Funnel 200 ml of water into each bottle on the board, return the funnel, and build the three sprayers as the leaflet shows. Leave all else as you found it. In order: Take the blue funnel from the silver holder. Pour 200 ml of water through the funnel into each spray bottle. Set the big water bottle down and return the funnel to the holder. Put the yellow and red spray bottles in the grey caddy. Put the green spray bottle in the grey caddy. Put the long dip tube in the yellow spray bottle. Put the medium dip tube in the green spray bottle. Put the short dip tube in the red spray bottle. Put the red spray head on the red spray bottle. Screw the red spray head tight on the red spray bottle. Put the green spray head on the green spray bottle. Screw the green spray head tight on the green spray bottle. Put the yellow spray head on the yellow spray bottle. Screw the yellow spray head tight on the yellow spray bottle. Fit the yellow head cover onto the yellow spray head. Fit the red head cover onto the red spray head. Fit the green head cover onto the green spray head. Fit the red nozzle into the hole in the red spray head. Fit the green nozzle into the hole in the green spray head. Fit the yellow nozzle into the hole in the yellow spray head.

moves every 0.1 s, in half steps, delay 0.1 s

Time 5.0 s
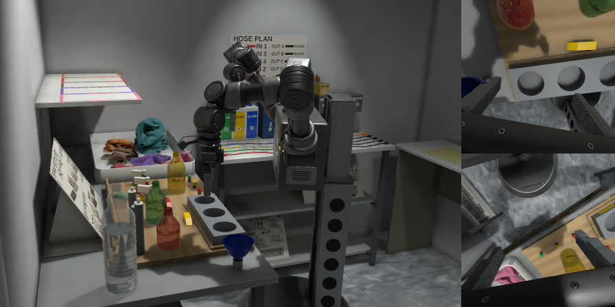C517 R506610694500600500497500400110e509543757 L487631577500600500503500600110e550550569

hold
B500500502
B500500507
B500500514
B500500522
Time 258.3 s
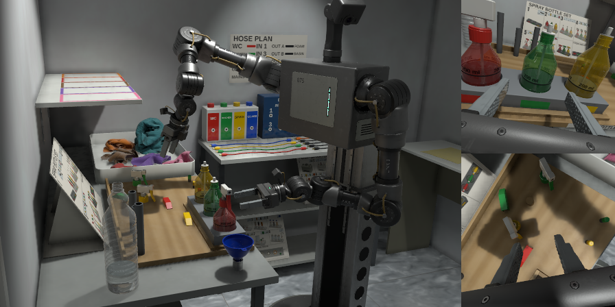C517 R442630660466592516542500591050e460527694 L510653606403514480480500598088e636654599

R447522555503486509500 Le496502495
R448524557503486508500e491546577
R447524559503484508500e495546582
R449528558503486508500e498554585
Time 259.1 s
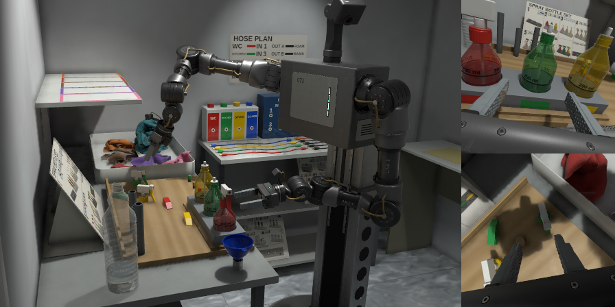C517 R421641683454588511523500597050e458546724 L511653606403514480480500598088e636654598

R463532528e509542537
R469528520499496504500
R480526509
R487518505
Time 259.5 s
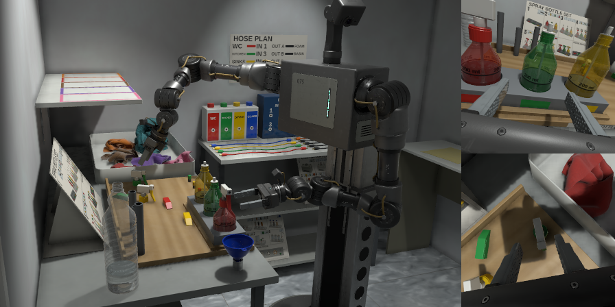C517 R413648688451587510519500598050e460555732 L510653606403514480480500598088e636655598

R492514501500500500500
R496510499 L500500500
hold
hold
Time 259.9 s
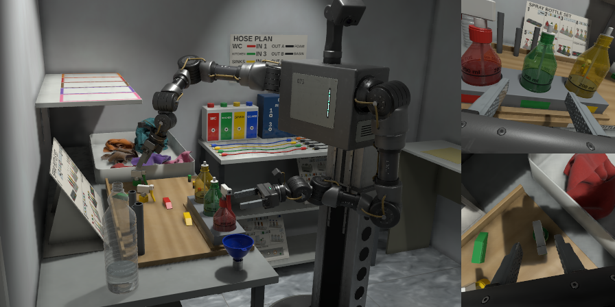C517 R412650688451587510519500598050e459557732 L510653606403514480480500598088e636655598

hold
R498502501
R496506501500500500503
R492512503
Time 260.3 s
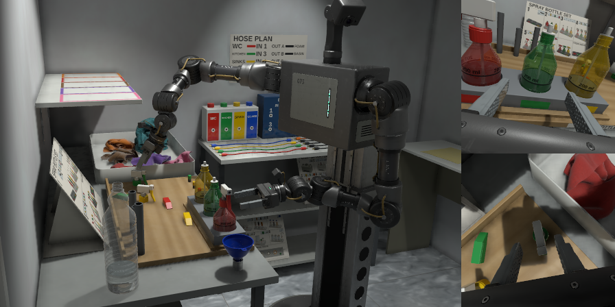C517 R412651689451587510519500598050e459557732 L511653606403514480480500598088e636655598

R489518504500500500495
R487522505
R484526503500500500489
R486528503
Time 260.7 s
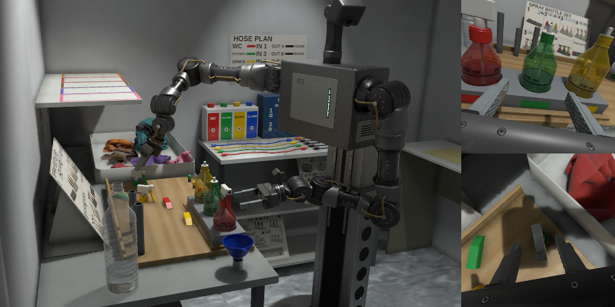C517 R409655689451587510519499598042e459559731 L510653606403514480480500598088e636655598

R486528503e499526504
R489526504498500501500 Le501494497
R489522506
R493516505
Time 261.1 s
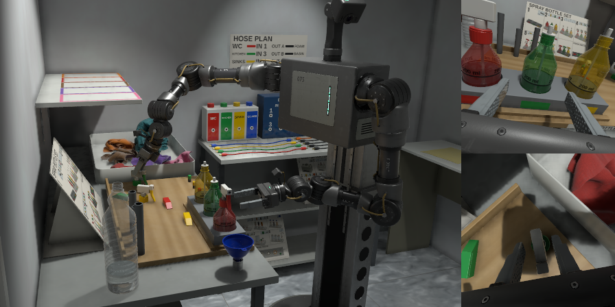C517 R407660690451587509519500598042e459563731 L510653606403514480480500598088e636653598

R492506501501500502503
hold
R500502500500500500500
R502500499500500500495
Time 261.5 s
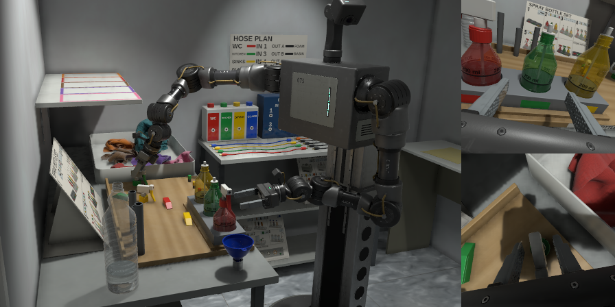C517 R406662690451586510519500598045e459565731 L510653606403514480480500598088e636655598

hold
hold
hold
R500498500
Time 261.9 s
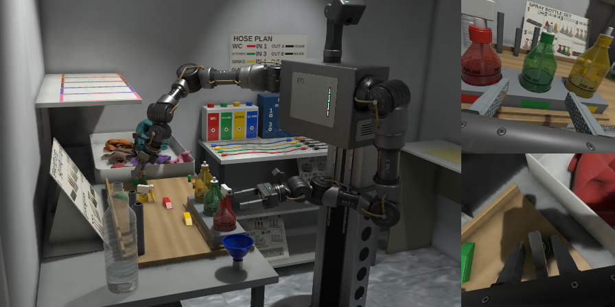C517 R406662690451586510519500598040e459565731 L510653606403514480480500598088e636655598

hold
hold
hold
R500500500500500500460
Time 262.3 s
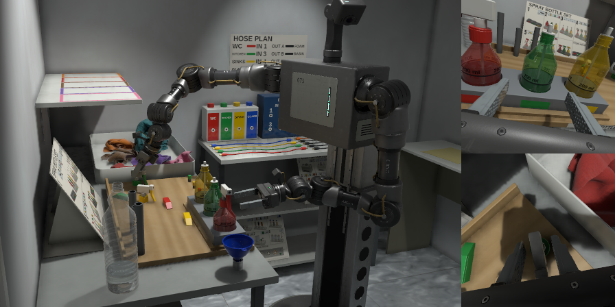C517 R406662690451586510519500598040e459565731 L510653606403514480480500598088e636655598

hold
hold
hold
hold
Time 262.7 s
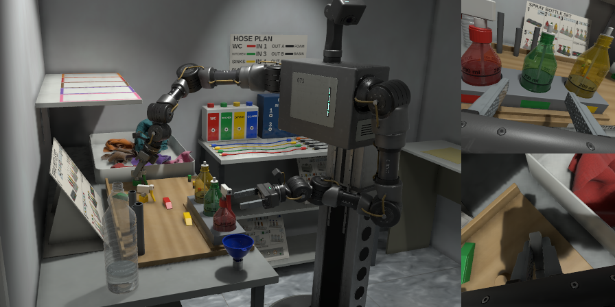C517 R406662690451586510519500598014e459565731 L510653606403514480480500598088e636655598

hold
hold
hold
R500498500
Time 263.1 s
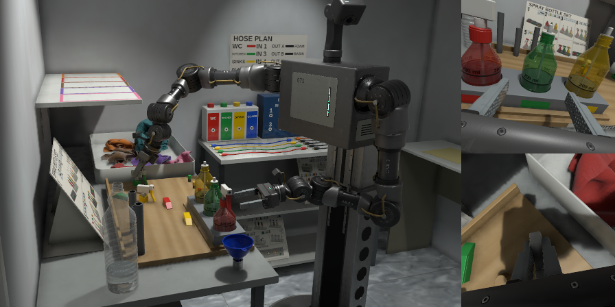C517 R406662690451586510519500598014e459565731 L510653606403514480480500598088e636655598

R500496500
R500490500
R502484499
R501478497
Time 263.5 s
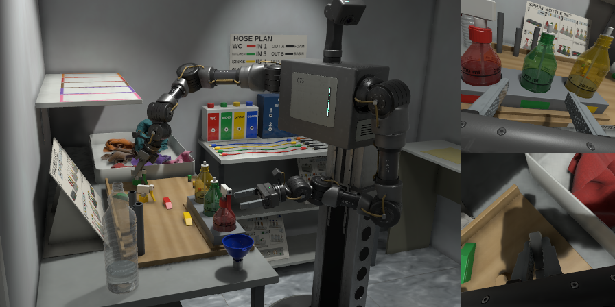C517 R406660691451586510519500598014e459565731 L510653606403514480480500598088e636655598

R504474494e501482504
R512470492500498500500e501478502 Le500500500
R521466486
R533464478499496498500
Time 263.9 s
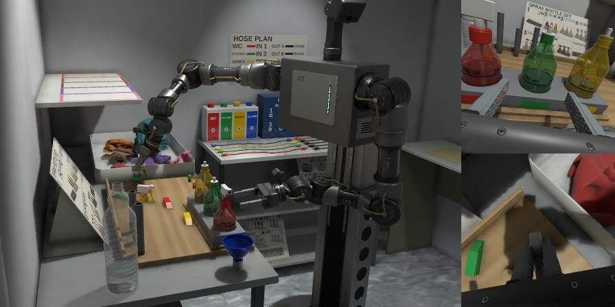C517 R408655689450586509518500598014e459561732 L511654606403514480480500598088e636655598

R538456470
R549458466500496500500
R557456463500494500500
R559454462500492500500
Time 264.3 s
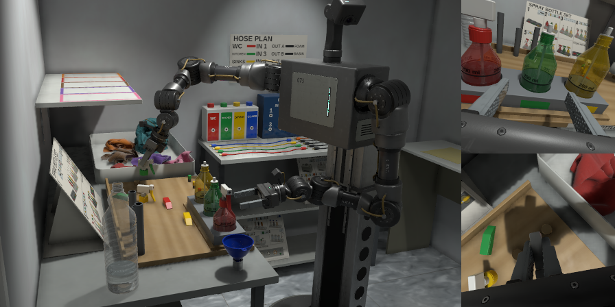C517 R416647683450587507515501599014e459558732 L510653606403514480480500598088e636655598

R558454460502492499500
R553452458502488499500e493460468
R550450455500486500500e496446463
R545448452500482500500e498440465
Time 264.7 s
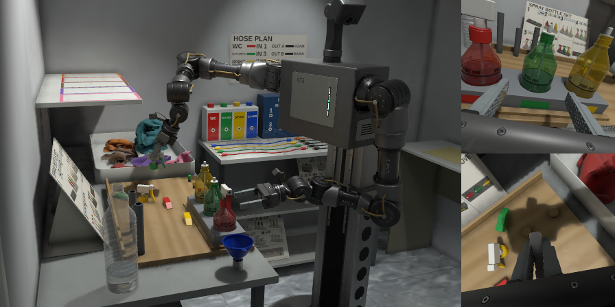C517 R427637675450586504508500600014e458552728 L510653606403514480480500598088e636654598

R542446451502480499500e502438463
R541442447502478499500e503440465
R543442447499478498500e506448468
R540442446499476498500e510438469
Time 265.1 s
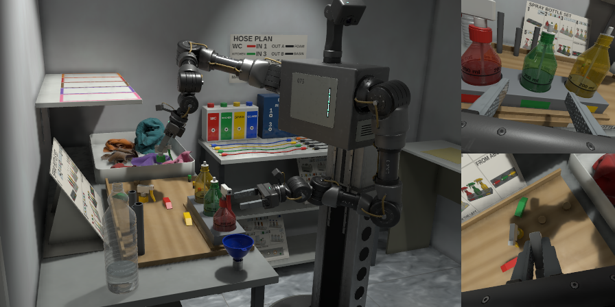C517 R436626665450586497494500600014e458540720 L510653606403514480480500598088e636655598

R541442447500476500500e514436467
R541444447500476500500e513446470
R543448447500476500500e512458474
R538456446500474500500e510466475
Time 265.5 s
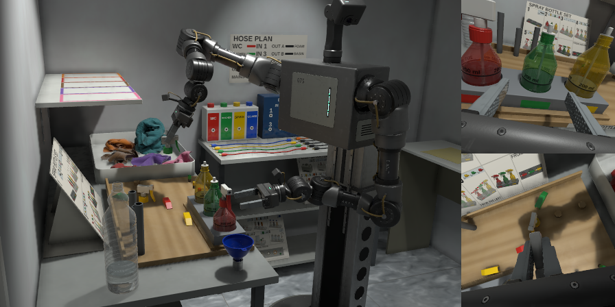C517 R444614655451586488477500597014e461528714 L511653606403514480480500598088e636655598

R536466447500472500500e508474476
R535472443499472498500
R534478441499470498500
R534482439500470500500
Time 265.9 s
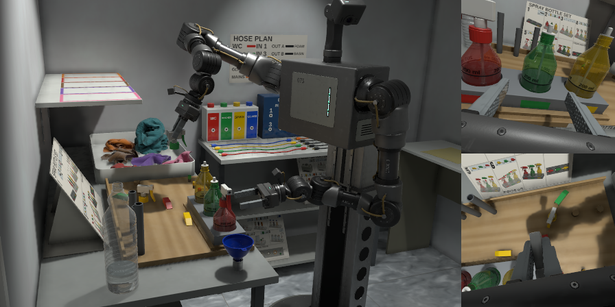C517 R452608643454587479459500591014e462522709 L510653606403514480480500598088e636655598

R534486439500470500500
R535488437500468500500
R536486439500468500500
R538488440498468501500e503492473
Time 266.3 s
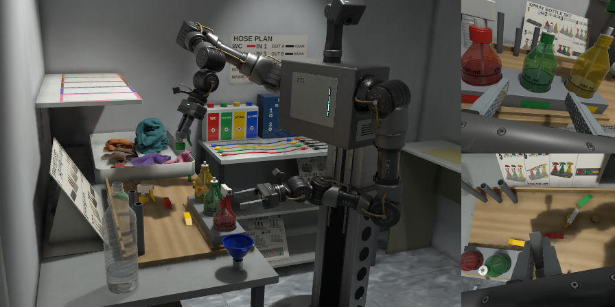C517 R459605631460587470440500580014e463521703 L510653606403514480480500598088e636655598

R539492444498468501500e503498473
R544498444500468500500e496510470
R548504443499470498500
R551512446499470498500
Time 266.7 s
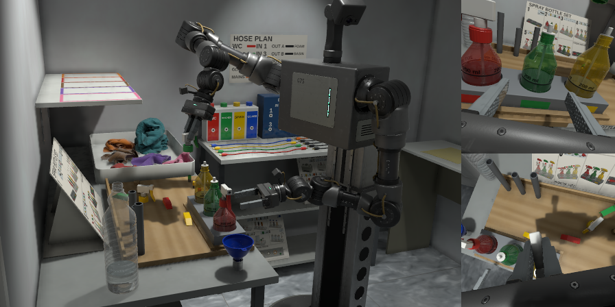C517 R467603619467586462424500564014e463521696 L511653606403514480480500598088e636655598

R554518449498470501500
R562524453498472501500
R565530456500472500500
R559532458500474500500
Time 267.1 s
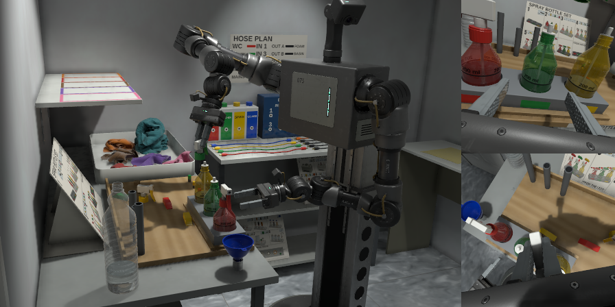C517 R481608608477586455411500546014e462526684 L510653606403514480480500598088e636654598

R550532461500478500500e503520454
R540530469499484498500
R531526479499488498500
R519520489500492500500
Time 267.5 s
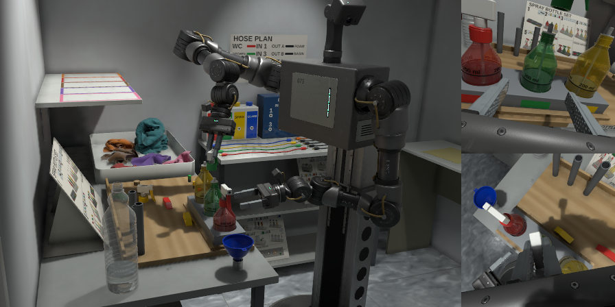C517 R489615602483586453406501534014e463530676 L511653606403514480480500598088e636655598

R509516495
R503512497500498500500
hold
R500504500
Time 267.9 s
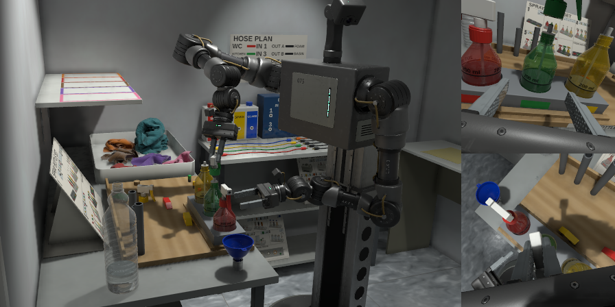C517 R491617601484586452405500532014e463532674 L510653606403514480480500598088e636655598

hold
hold
hold
R500500500
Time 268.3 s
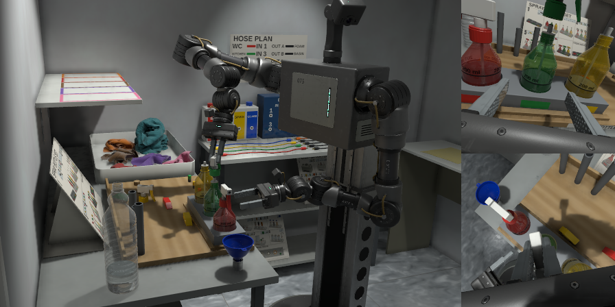C517 R490618601484586452405500532014e463532674 L510653606403514480480500598088e636655598

R500506500
R500510500
R500510500
R500508500
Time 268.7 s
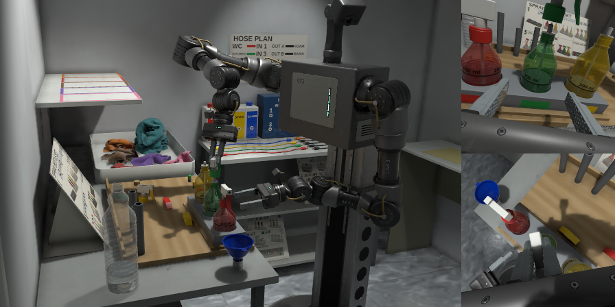C517 R490619601484586452405500532014e462533674 L510653606403514480480500598088e636655598

R500508500
R502510499
R501510502
R501510502
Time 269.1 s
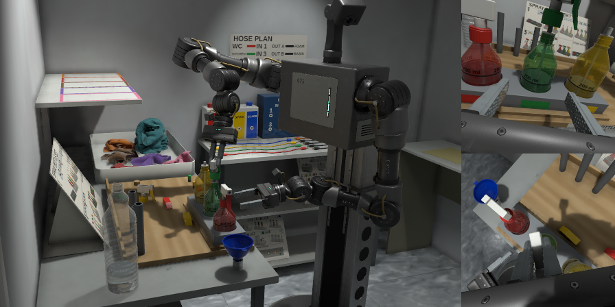C517 R491621601484586452405500532014e462535673 L511653606403514480480500598088e636655598

R500510500
R502510499
R500510500
R500510500
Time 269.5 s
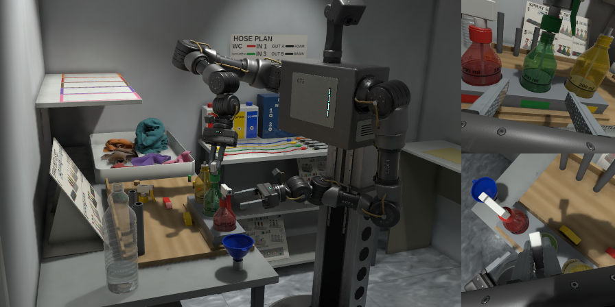C517 R491623601484586452405500532014e462537673 L510653606403514480480500598088e636655598

R500510500
R500508500
R500508500
R500508500
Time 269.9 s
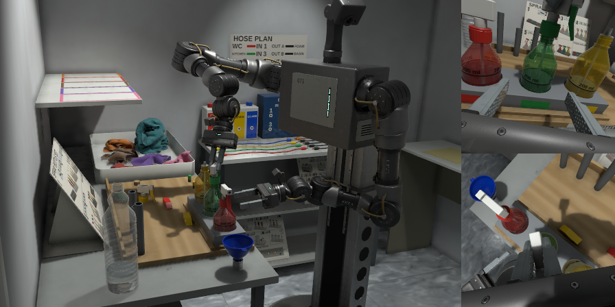C517 R490625601484586452405500532014e461539673 L510653606403514480480500598088e636655598

R500510500
R500510500
R500510500
R500508500
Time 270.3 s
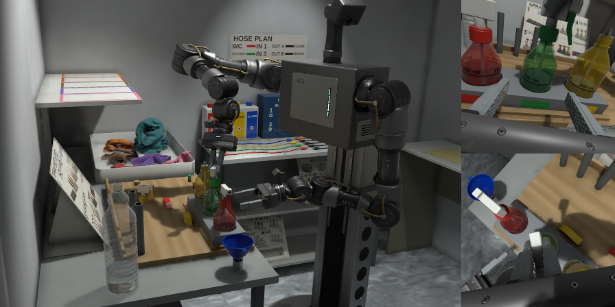C517 R490627601484586452405500532014e461540673 L510653606403514480480500598088e636655598

R500500500
hold
hold
hold
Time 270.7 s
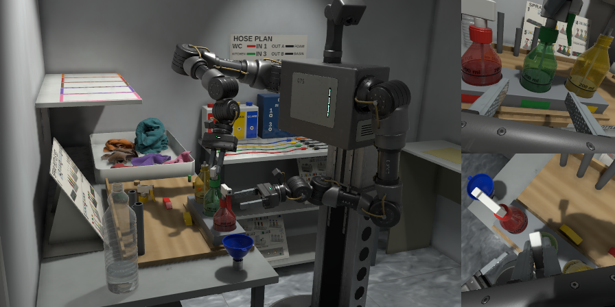C517 R490627601484586452405500532014e461541673 L511653606403514480480500598088e636655598

hold
hold
R500502500
R500504500
